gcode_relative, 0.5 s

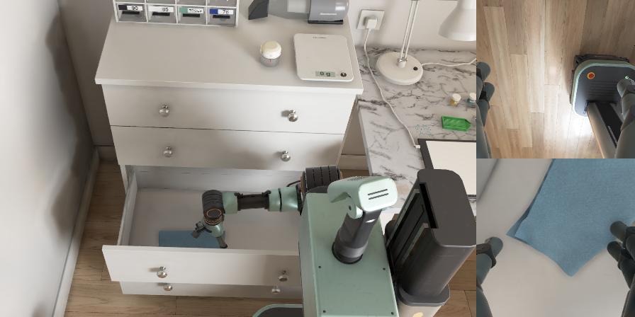R 361 -372 387, 0 0 -100, 66 -76 0, 111, tips 0 -65 145, 12 63 147, -12 64 147. L 410 362 853, 0 0 -100, 0 -100 0, 126, tips 0 75 145, 12 -74 147, -12 -74 147. Camera 332 583 2006, -3 -64 -77, -100 -1 4

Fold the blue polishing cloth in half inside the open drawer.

T1 G91 G1 X6.3 Y-8.4 Z26.7 A0.0 B0.0 C0.0 S109.5
T1 M100 (thumb) 0.0 1.0 -0.1
T1 M100 (middle) 0.0 -1.1 0.0
